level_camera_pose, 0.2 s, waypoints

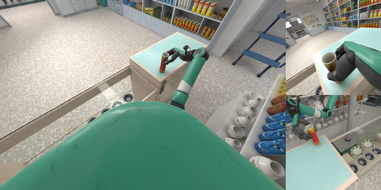R 178 502 655, -74 67 7, 10 0 100, 48, tips 22 17 153, 30 85 154, 6 86 154. Camera 1135, 0 85 53, 100 0 0
R544625414426567507510500600048t500500500i500500500m500500500

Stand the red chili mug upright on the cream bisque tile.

R544624414426567507510500600033t502534493i499479494m501486496
